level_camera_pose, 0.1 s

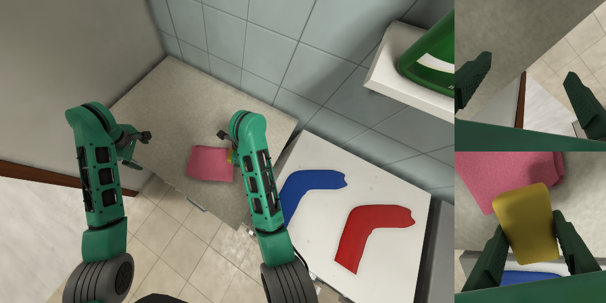R 46 594 203, -2 100 0, 25 0 97, 54. L -338 578 212, 0 100 0, -3 0 -100, 100. Base. Camera 1552, 0 93 36, 100 0 0
R512648301498600500525500597054 L416644303500600500497500400100 B500500500

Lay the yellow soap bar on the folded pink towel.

R498648302497600500519500598040
